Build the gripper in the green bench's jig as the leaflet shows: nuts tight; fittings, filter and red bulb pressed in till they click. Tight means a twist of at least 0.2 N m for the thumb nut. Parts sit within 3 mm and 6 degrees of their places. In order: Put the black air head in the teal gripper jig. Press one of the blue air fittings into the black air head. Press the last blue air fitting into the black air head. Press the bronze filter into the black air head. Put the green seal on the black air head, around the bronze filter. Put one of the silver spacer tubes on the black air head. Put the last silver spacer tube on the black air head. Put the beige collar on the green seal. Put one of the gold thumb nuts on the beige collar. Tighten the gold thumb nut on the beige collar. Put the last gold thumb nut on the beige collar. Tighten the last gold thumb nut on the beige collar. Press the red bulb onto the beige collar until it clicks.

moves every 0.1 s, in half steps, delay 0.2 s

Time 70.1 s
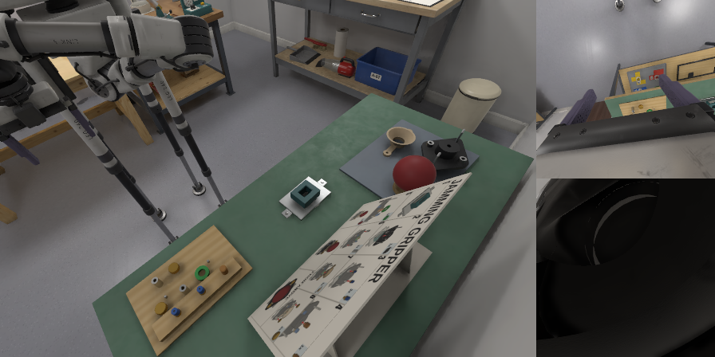C550 R379589352500600500575500566110e452558397

hold
B501501500
B504505500
B508511500
B512516500
B516521501
B520526501
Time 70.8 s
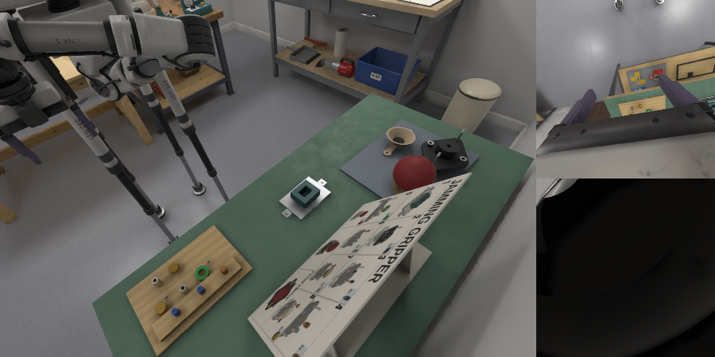C550 R382589352500600500575500566110e457558397

B523530501
B525534500
B528537500
B530540501
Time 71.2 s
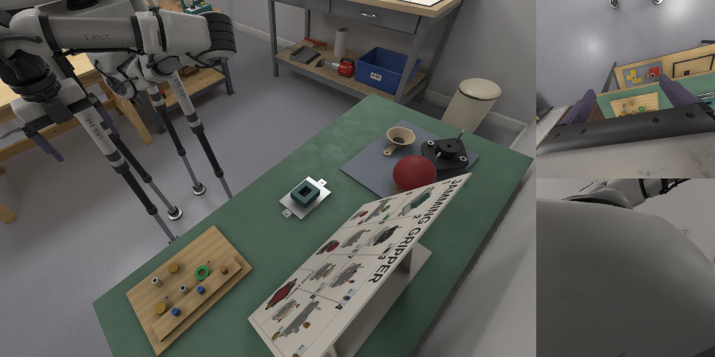C550 R397589354500600500575500566110e472558398

B531542501
B532543501
B533543501
B534544501
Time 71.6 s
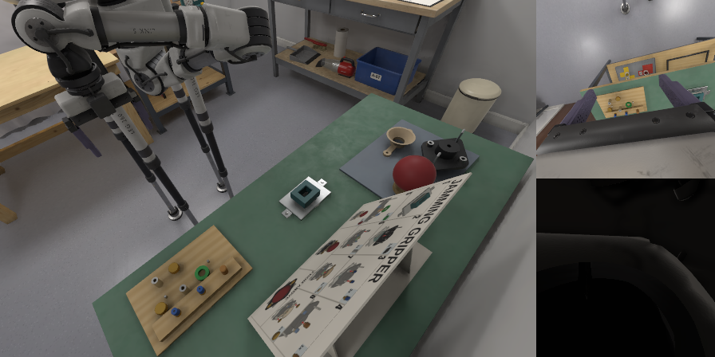C550 R418589356500600500575500566110e494558401

B533543500
B532542500
B530540501
B528538501
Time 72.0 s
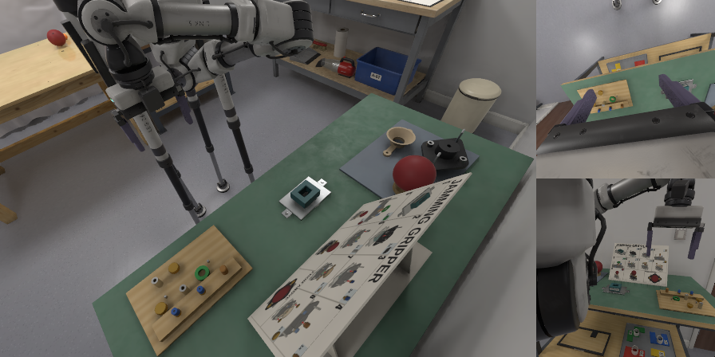C550 R442589357499600500575500566110e517558403

B526535501
B523531501
B520526501
B517522500
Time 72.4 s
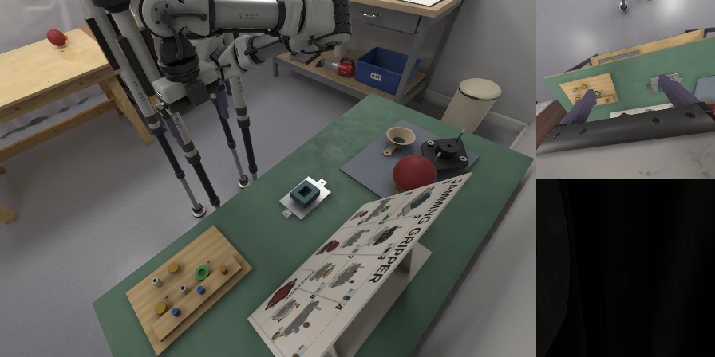C550 R462589359499600500575500567110e536558405

B513517500
B509512500
B505507500
hold
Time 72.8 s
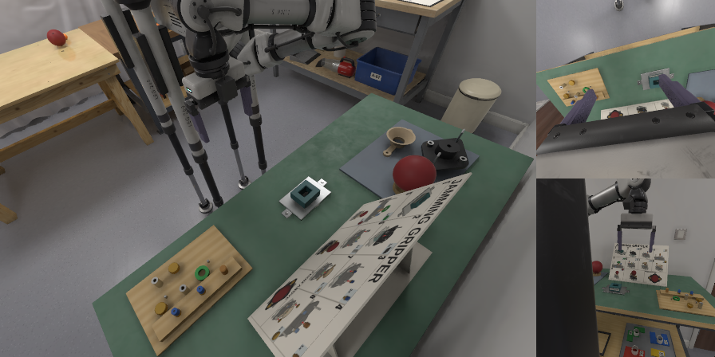C550 R473589360499600500575500567110e546558406

hold
hold
R517512491500500500462
R536524482e512508525
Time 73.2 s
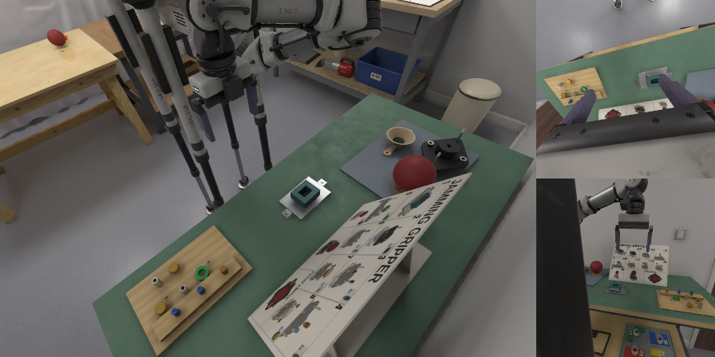C550 R474589361500600500575500567110e546558406

R557540469e515506539
R571548463e518520536
R578554458499500499500e516518538
R580556457e512510536
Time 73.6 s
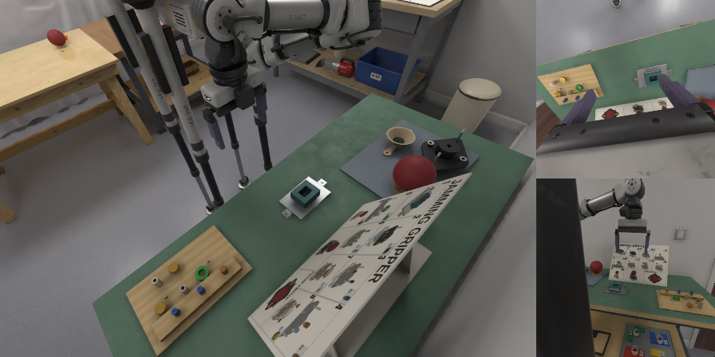C550 R482595356499600500575500567103e550561412

R574556460e511514527
R566556466e512530514
R545548476
R524536487
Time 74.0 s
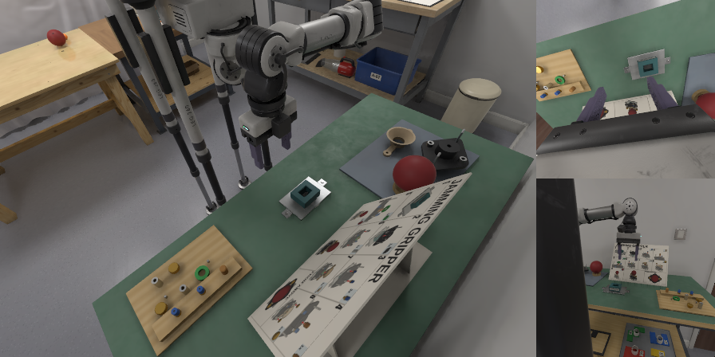C550 R498607348500600500575500567072e552566417

R508518494
hold
R500500500
hold
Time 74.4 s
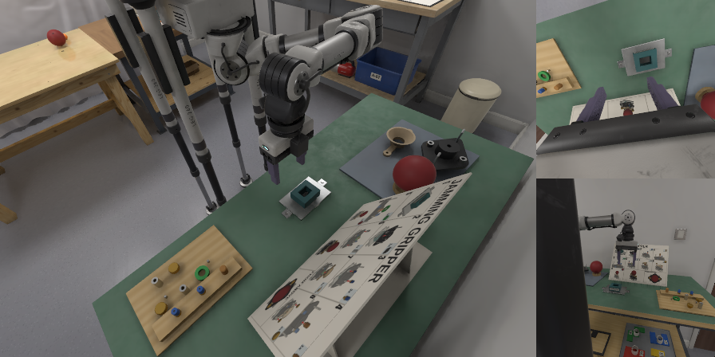C550 R503613345500600500574500567072e553569418

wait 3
R521502507501496499500
R547504514501492499500
R577506524500486500500
R596508530500482500500
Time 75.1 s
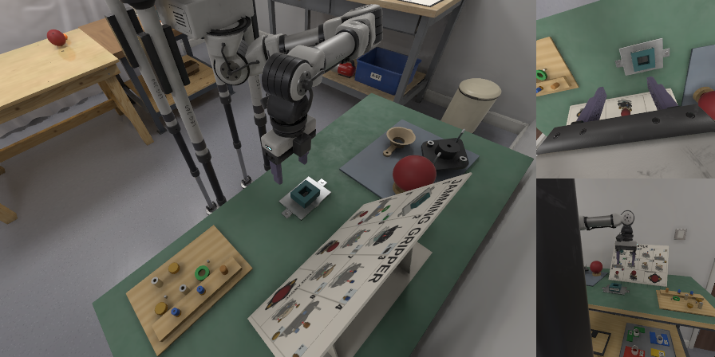C550 R507614346500600500573500569072e554569421

R604510533500480500500
R603510531500480500500
R604508530500480500500
R605508531501480499500
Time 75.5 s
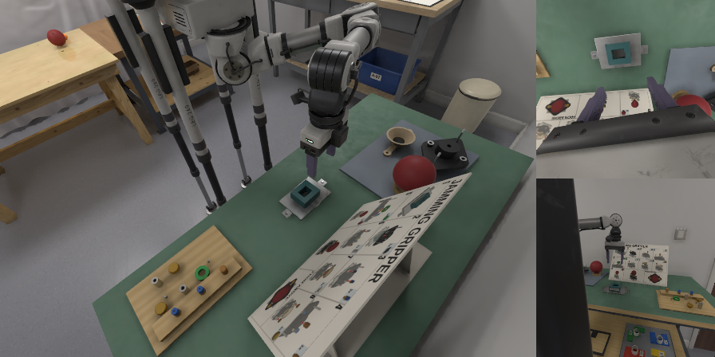C550 R528616353500600500562500578072e556573436

R604510533501478499500e494490552
R604510533500478500500e490476551
R604506533500480500500e491484541
R604508533500480497500
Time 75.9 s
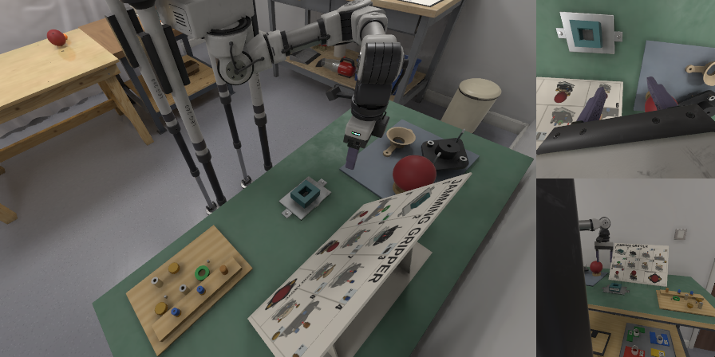C550 R550618360500600500550500587072e555572448

R605510531500480497500
R605508531501480499500
R603508531500480500500
R603510531500480500500
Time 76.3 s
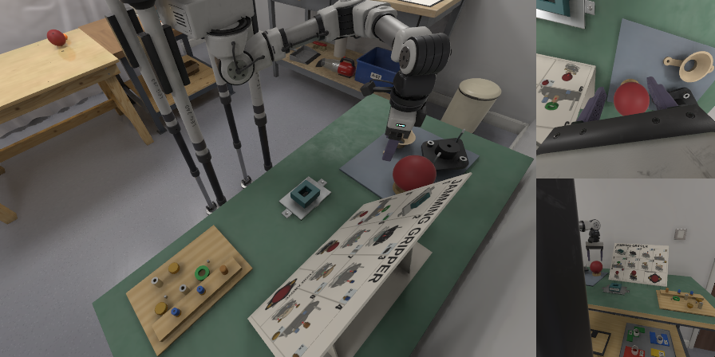C550 R573619366500600500536500593072e555573453

R604510533500480497500
R604510533500480497500
R603512531501480499500
R603516529501480499500
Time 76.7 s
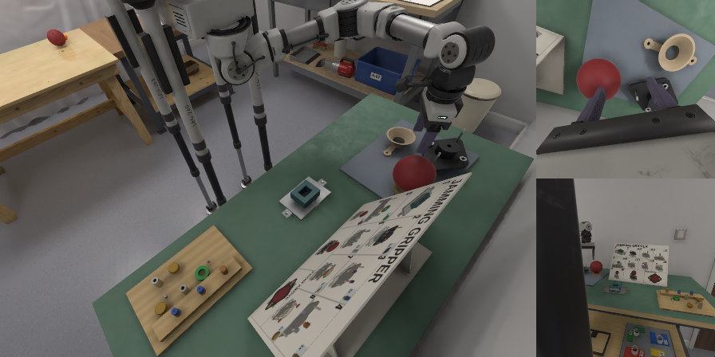C550 R594621373500600500522500597072e555574453

R598526527501480499500
R588534526499482499500
R558536517499490499500
R530530506500496497500
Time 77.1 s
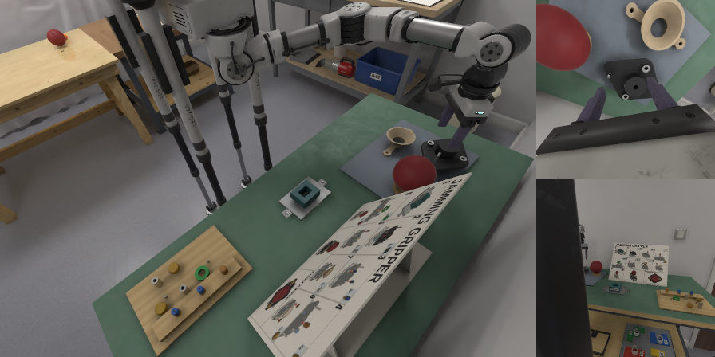C550 R615626380499600500508500600072e556577446

R510518501
hold
hold
hold
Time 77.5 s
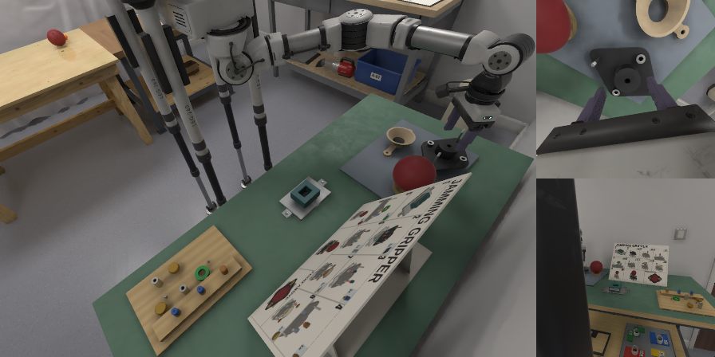C550 R619631381500600500506500600072e557580445

R501500499500498500500
hold
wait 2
R501520501
R506540503
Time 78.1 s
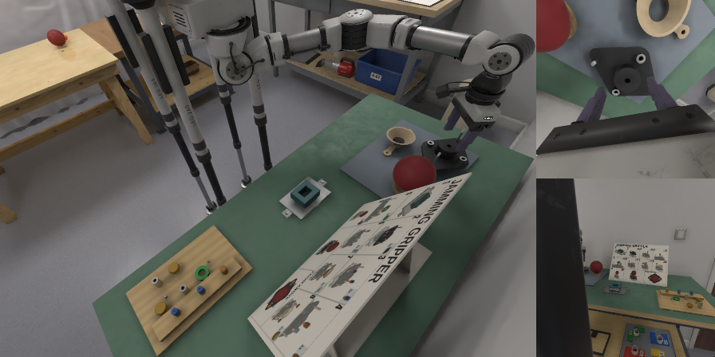C550 R619631381500600500505500600072e557580445

R506552503
R503548503
R500538500
R500528500
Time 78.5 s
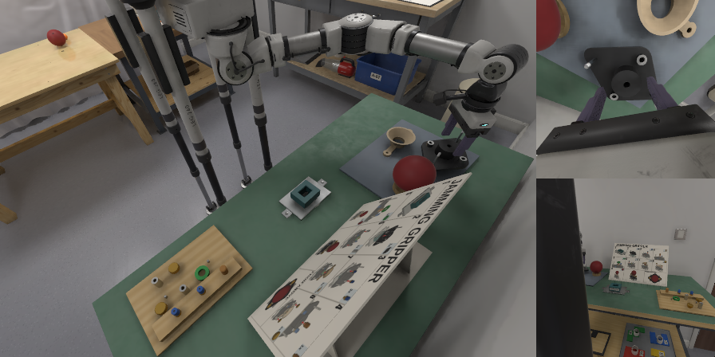C550 R620639381500600500505500600072e557584445

R500516500
hold
hold
R500498500500500500472
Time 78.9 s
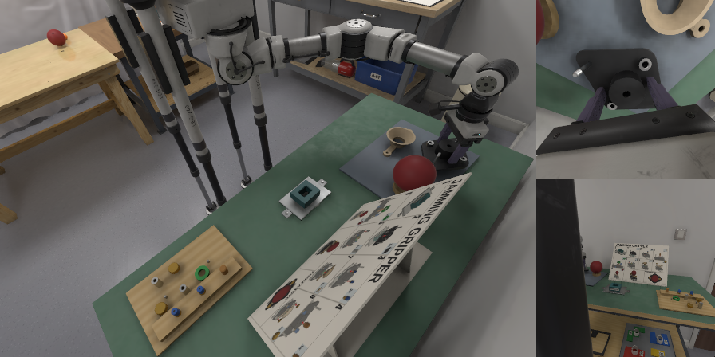C550 R620644381500600500505500600072e557586445

hold
hold
hold
hold
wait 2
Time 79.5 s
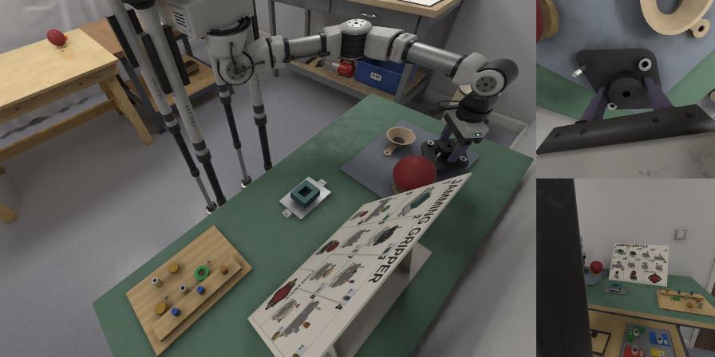C550 R620644381500600500505500600053e557586445

hold
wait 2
R500484500
R499466501
R486446509
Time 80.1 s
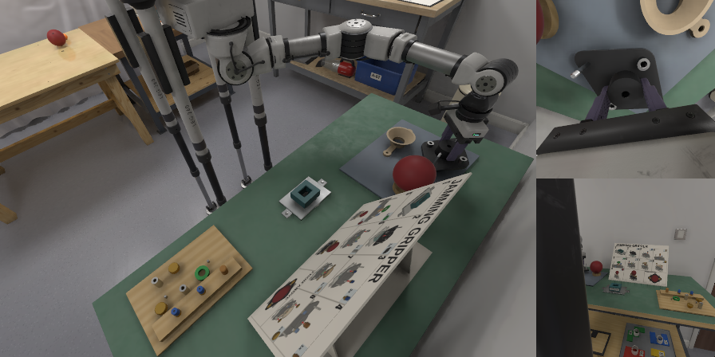C550 R620643381500600500505500600052e557586445

R468438522
R444450541
R425470556
R411486562
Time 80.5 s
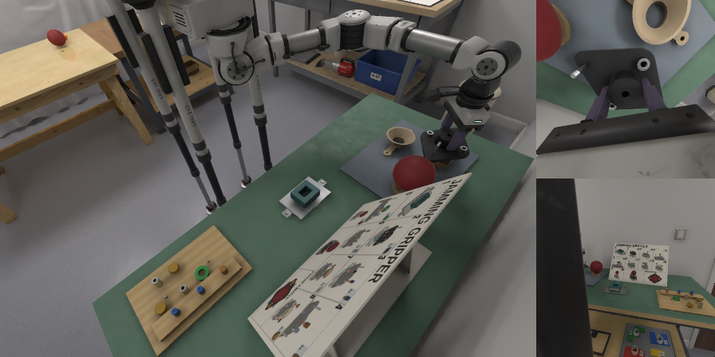C550 R614632386501600500505500600052e555580454

R404492558
R398498538
R393500517499498501500
R391500496
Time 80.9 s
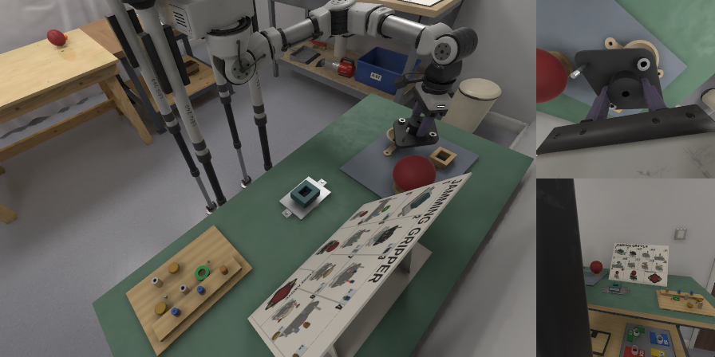C550 R594631397501600500505499600052e549578474

R391498479
R394498463e501502499
R397500454e508500486
R401500447
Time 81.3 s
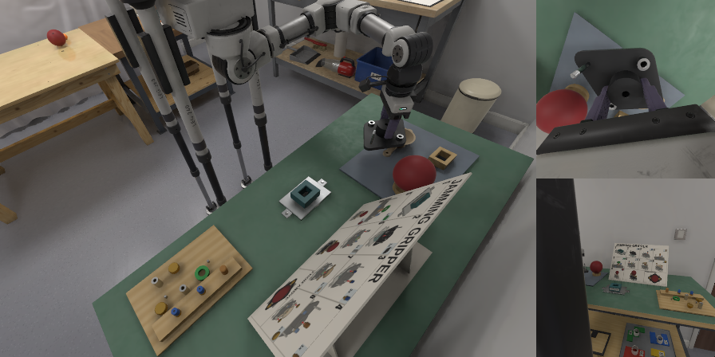C550 R571631393501600500504500600052e546577479

R404500442499498501500
R407498439
R408498437
R406500436
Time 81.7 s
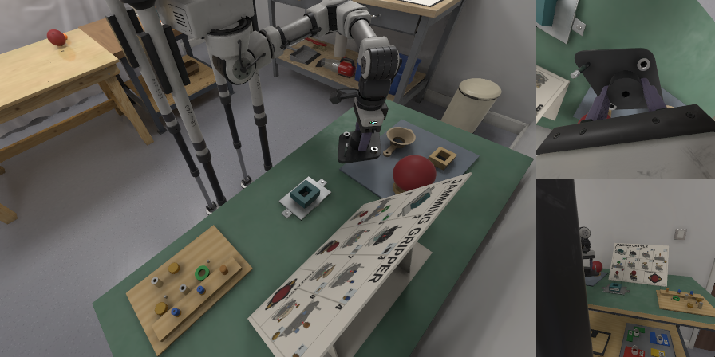C550 R551632382501600500503500600052e550576471

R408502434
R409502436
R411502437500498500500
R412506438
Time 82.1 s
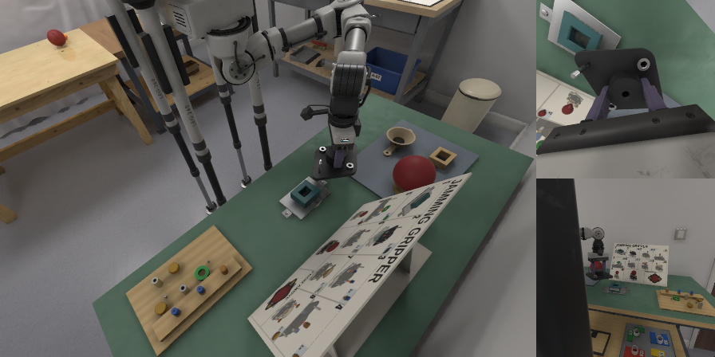C550 R532633368500600500503500600052e554574454

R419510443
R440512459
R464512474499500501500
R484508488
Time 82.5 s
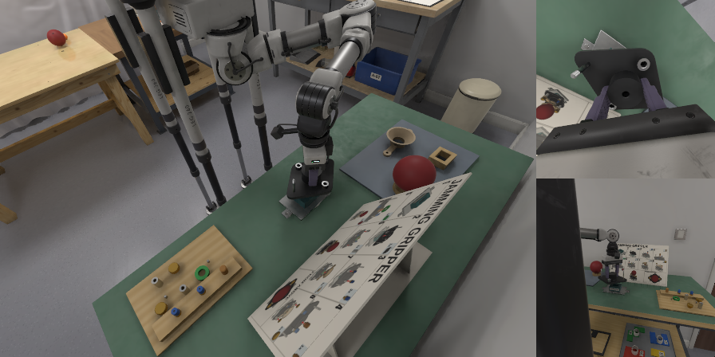C550 R516635356501600501502499600052e556572436

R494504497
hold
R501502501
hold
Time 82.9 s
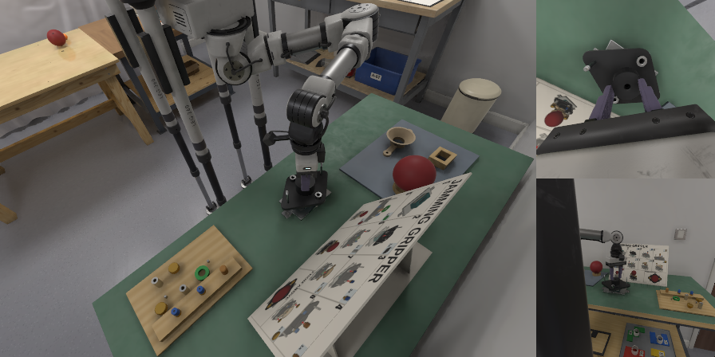C550 R514636355500600500502500600044e556573433

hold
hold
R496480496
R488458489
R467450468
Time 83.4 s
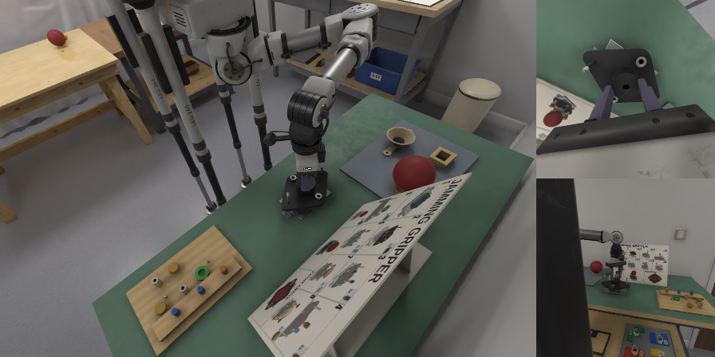C550 R514636355500600500502500600044e556572433

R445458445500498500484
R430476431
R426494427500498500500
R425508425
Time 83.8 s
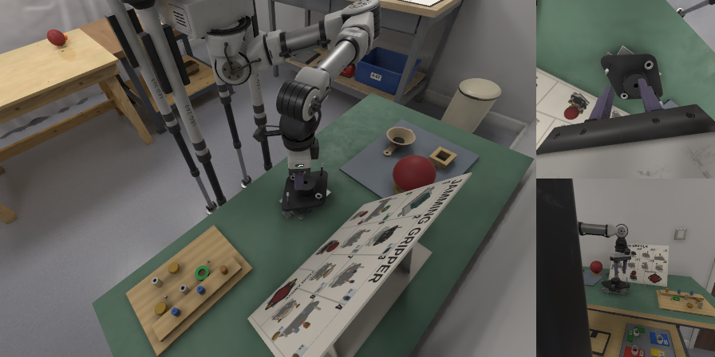C550 R505627346500600500501500600044e553567419

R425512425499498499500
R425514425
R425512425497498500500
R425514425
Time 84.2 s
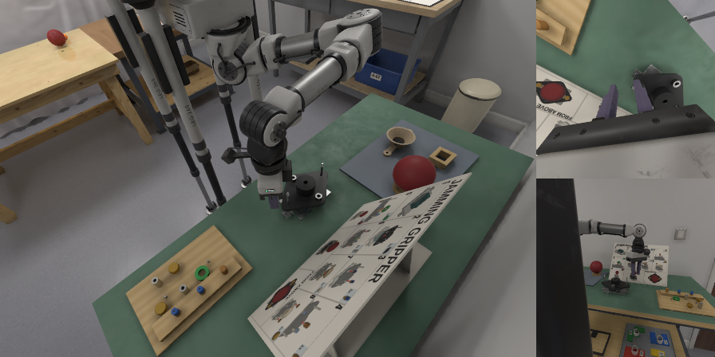C550 R490628331501600501500499600028e545566396

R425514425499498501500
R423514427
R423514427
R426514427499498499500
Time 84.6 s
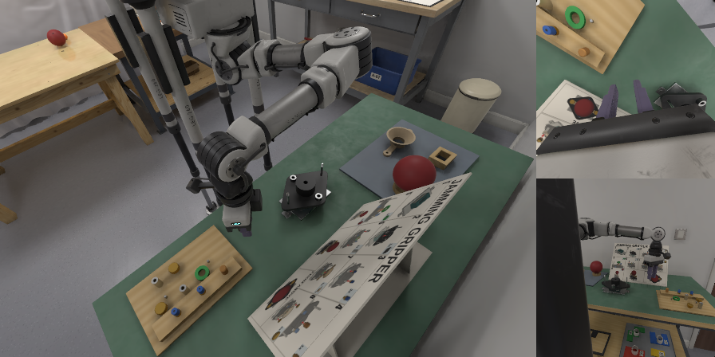C550 R474631315500600501499499600028e533568378

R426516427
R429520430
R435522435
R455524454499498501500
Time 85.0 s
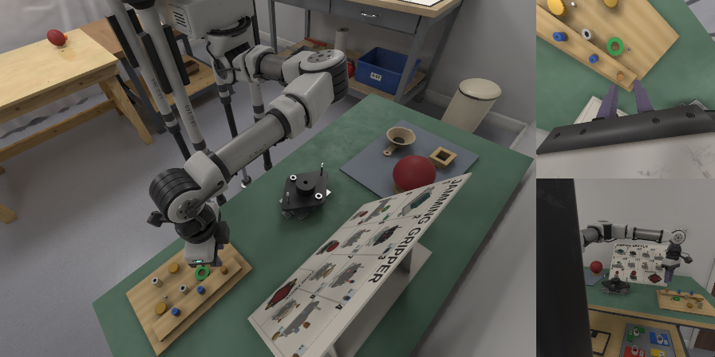C550 R458634300500600501498499600028e517572362

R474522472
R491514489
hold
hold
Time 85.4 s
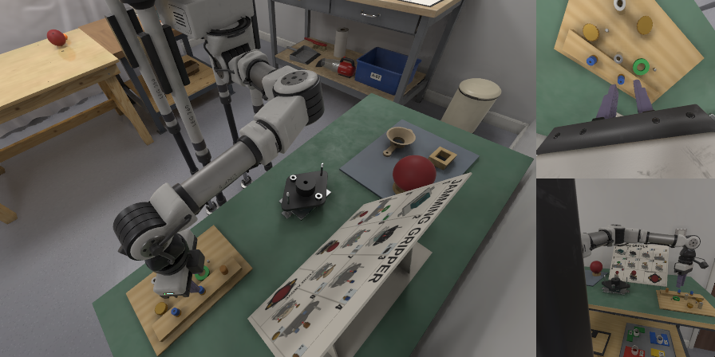C550 R449639291500600501497499600028e509575357

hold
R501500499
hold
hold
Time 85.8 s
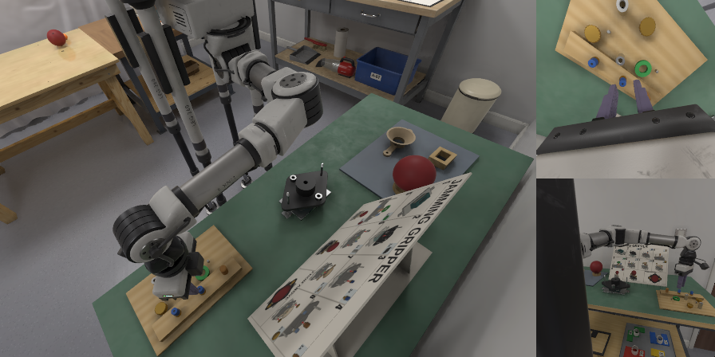C550 R449639291500600500497500600028e509575357

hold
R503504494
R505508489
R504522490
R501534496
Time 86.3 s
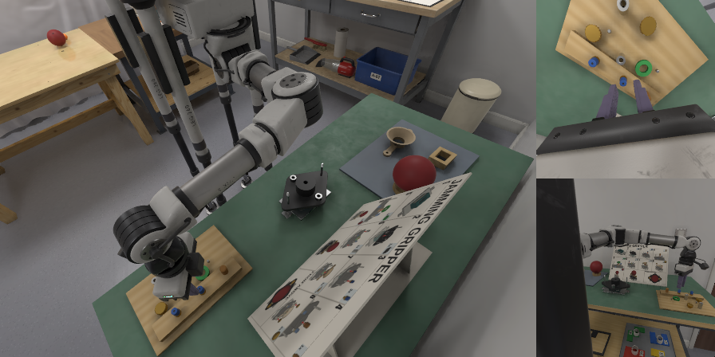C550 R450639290500600500497500600028e508576357

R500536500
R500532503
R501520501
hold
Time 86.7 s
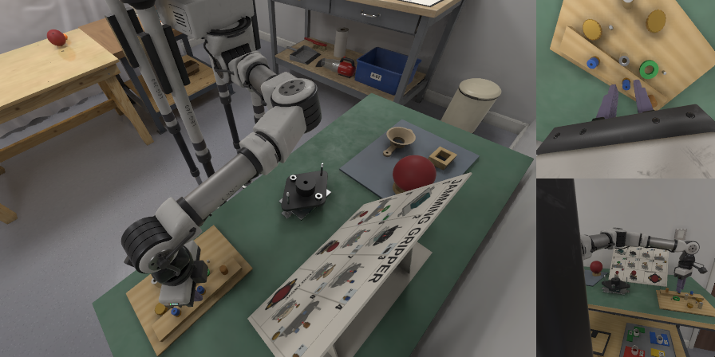C550 R450646289500600500497500600028e508579356

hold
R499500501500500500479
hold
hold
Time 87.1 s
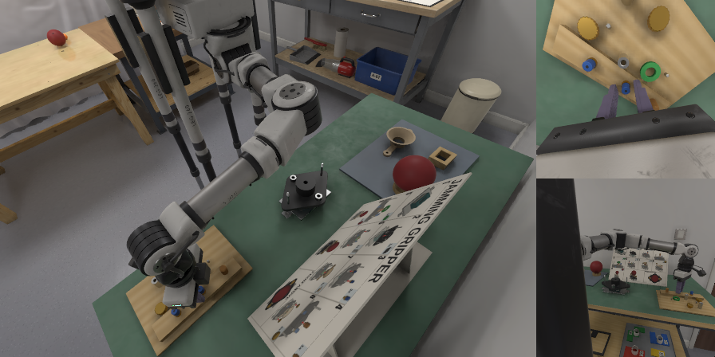C550 R450648289500600500497500600028e508580356

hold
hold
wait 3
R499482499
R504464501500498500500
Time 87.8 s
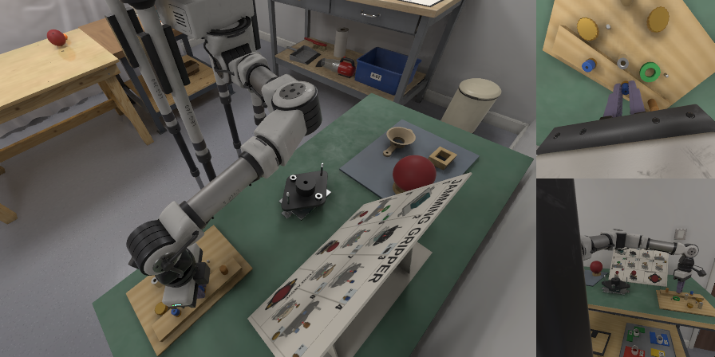C550 R450648289500600500497500600013e508580356

R522448515500484500500
R545442534500466500500
R566452552500450500500
R582468562500440500500
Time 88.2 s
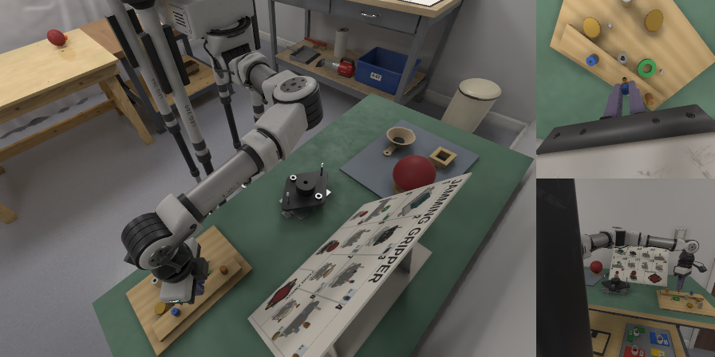C550 R453640291500600500489500599013e513574360

R589482569500434500500
R591486570500432500500
R591490570500430500500
R591490570501430501500
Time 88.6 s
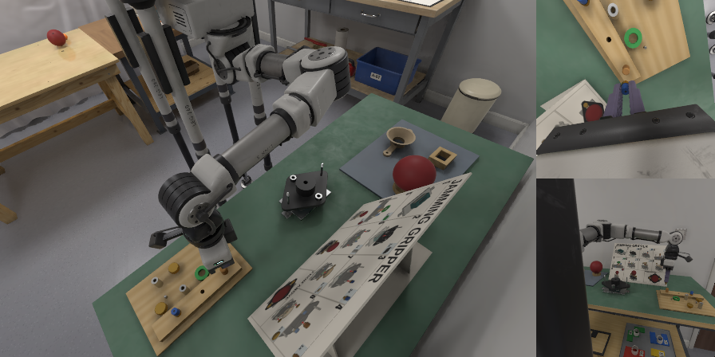C550 R470633305500600499448501585013e530567375

R591490570501432501500
R591490570501432499500
R589490571501432499500e550496595
R591490570500432500500e551512601
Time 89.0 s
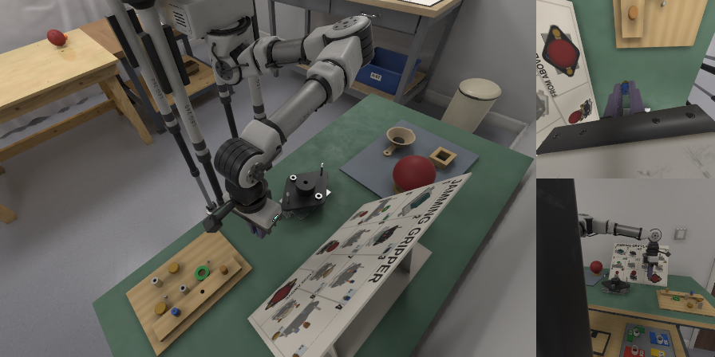C550 R489631320500600500413500549013e542561394

R591492570500432500500e539504601
R591496570500432500500
R585504567500434500500
R579516562501440501500
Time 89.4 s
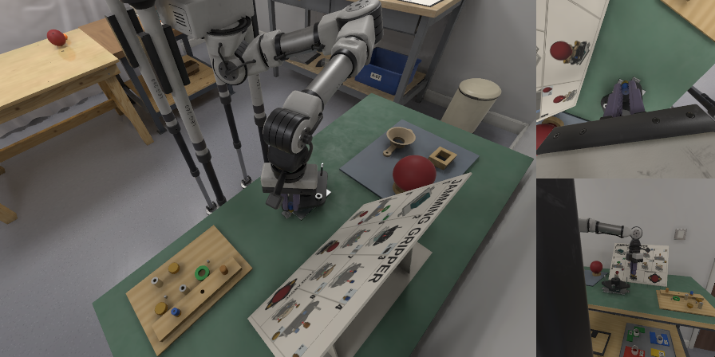C550 R508629335500600500400500501013e551562416

R556526542503460500500
R529530522501478499500
R510520507
hold
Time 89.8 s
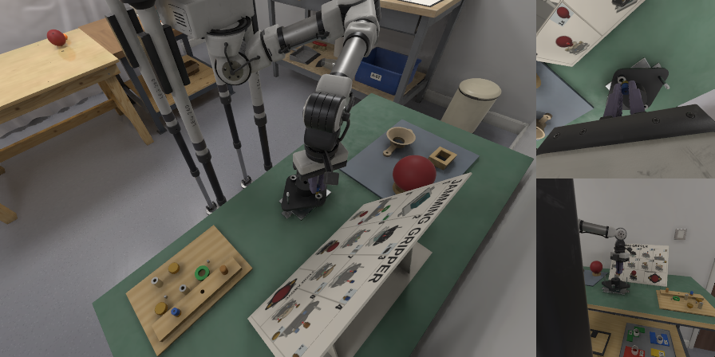C550 R522633346500600500406500465013e553562428

hold
hold
hold
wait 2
R499504501
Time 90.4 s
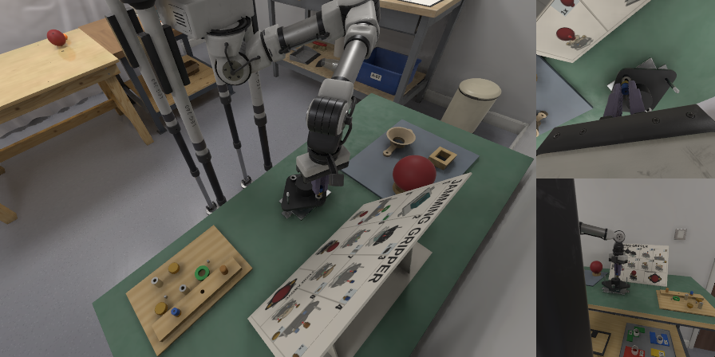C550 R523635346500600500407500463013e553562429

R499508501
R499514501
R500518500
R500516500
R500514500
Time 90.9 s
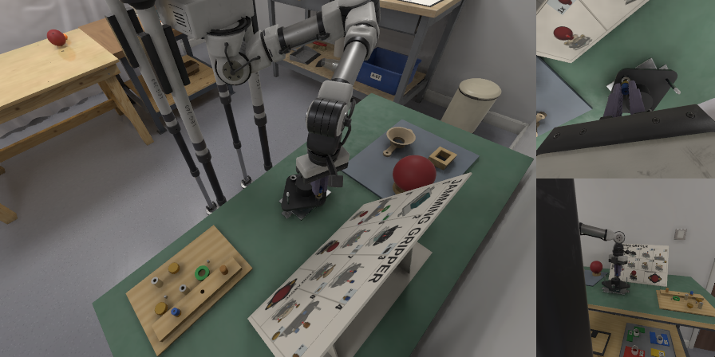C550 R522637346500600500407500463013e553563428

R500514500
R500514500
R500512500
R500510500
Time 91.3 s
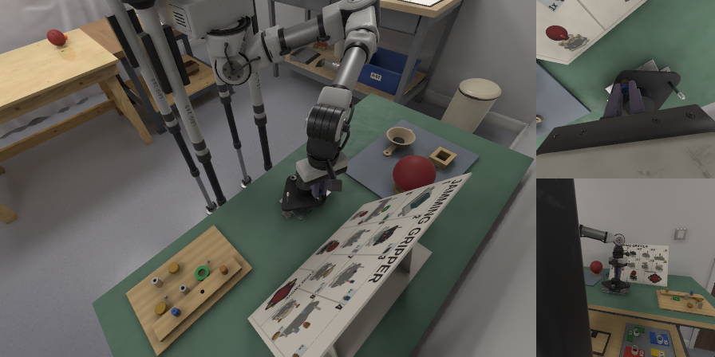C550 R522639346500600500407500463013e554564428

R500502500
R500494500
hold
R500494500
